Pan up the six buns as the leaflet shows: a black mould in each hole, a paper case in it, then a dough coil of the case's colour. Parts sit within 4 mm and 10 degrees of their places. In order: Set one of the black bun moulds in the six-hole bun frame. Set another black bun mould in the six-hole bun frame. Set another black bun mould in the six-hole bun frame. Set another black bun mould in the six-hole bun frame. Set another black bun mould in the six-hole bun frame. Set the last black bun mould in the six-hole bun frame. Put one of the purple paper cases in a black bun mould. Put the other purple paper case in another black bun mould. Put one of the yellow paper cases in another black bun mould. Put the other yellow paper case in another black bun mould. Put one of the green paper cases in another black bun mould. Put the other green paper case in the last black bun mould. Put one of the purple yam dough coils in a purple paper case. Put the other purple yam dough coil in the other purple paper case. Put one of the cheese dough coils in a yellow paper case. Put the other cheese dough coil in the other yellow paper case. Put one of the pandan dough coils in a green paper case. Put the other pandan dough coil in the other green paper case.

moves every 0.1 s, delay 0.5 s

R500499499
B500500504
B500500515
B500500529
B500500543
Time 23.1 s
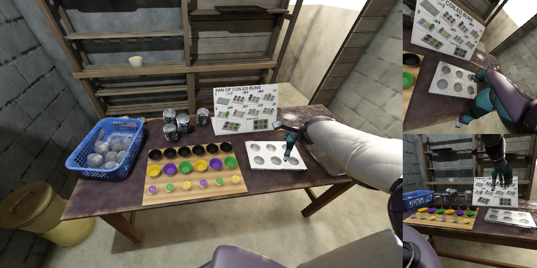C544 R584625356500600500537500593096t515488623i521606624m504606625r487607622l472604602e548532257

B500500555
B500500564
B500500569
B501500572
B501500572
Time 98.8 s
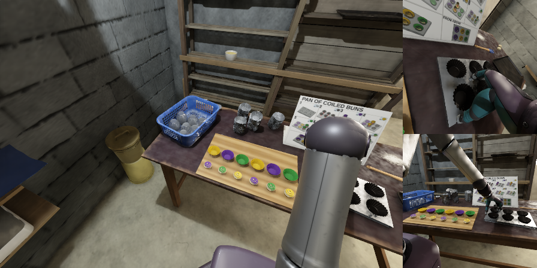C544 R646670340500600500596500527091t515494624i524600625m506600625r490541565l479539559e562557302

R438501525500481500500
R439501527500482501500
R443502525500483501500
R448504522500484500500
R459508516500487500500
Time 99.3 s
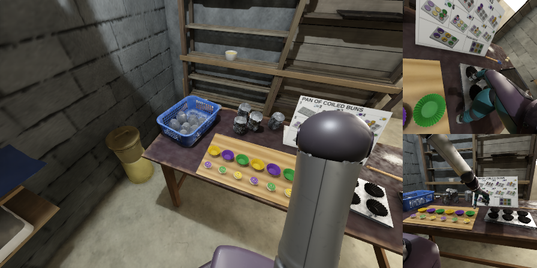C544 R625662349500600500589500546091t515494624i524600625m506600625r490540566l478539560e551549296

R470510510500490500500
R483509505
R491506502
R497503499
hold
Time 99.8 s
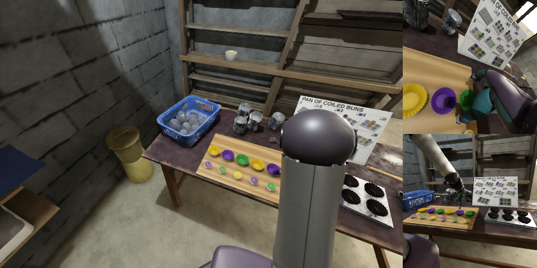C544 R597663362500600500572500570091t515494624i524600625m506600625r490540566l478539560e540547294

hold
hold
hold
hold
hold
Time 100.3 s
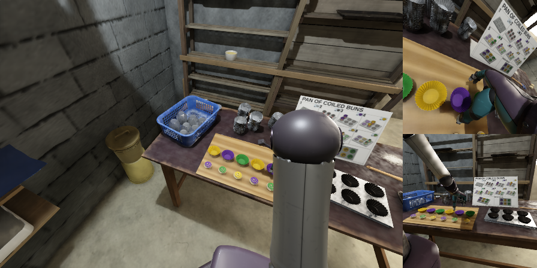C544 R591666364500600500567500574091t515494624i524600625m506600625r490540566l478539560e539548295

R501499499
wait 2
R501508499
R502516499
R503525499
R503527499
R502524499
R501518499
hold
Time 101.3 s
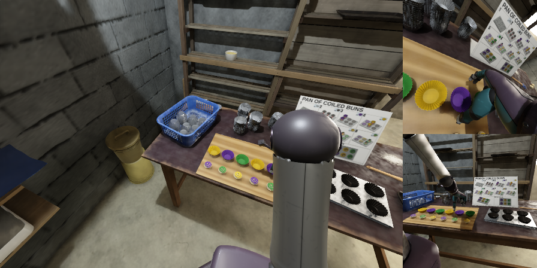C544 R591669364500600500567500574091t515494624i524600625m506600625r490540566l478539560e539549297

R501504499501499500500
hold
hold
hold
R500499499t500506500i500493500m500493500
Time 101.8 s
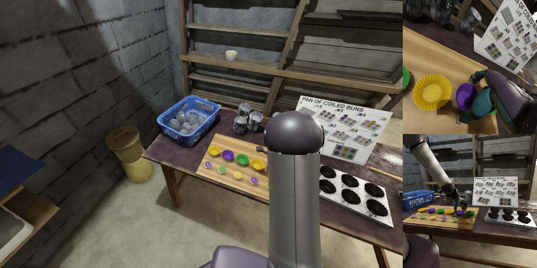C544 R592678364500600500567500574091t515494624i524600625m506600625r490540566l478539560e540554303

Rt500512500i500487500m500487500
Rt500512500i500488500m500487500
Rt500501500i500499500m500499500
Rt500503500i500498500m500498500r500500499l501500499
Rt500504500i500496500m500497500r500500501l501500500
Rt500503500i499498500m500498500r500500499l500500499
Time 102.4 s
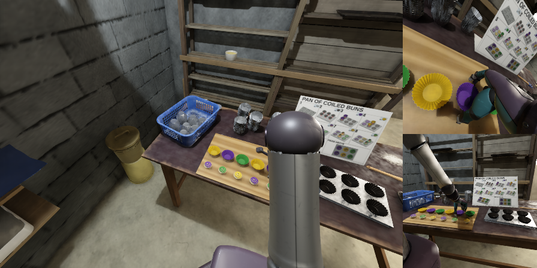C544 R592679364500600500566500575087t515495624i524598625m506598625r490540566l478539560e541555304

Rt500502500i500499500m500498500l500500499
Ri500499500r500500501l500500501
Rt500502500i500498500r500500499l500500499
Rt499500500i500499500r500500501l500500501
Rt500503500i500498500m500498500r500500499l500500499
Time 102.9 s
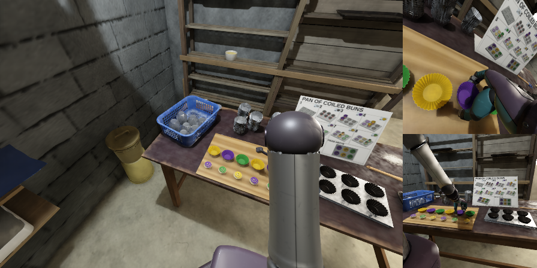C544 R592679364500600500566500575065t515506625i524586625m506587625r490540565l479539559e541555304

Rr500500499
Rr500500498l501501498
Ri500498500m500499500
hold
R500498498t500501500
R500492498
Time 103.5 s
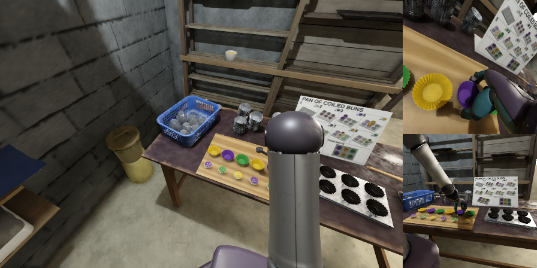C544 R592679364500600500566500575060t515509625i524584625m506584625r490540565l478539559e541555304

R501483498i500499500
R505473498500501500500r500500501l500500501
R510466498500503500500
R524466498500506500500
R537471497500509501500
R551480495500512501500
R558487495500513500500e528503501
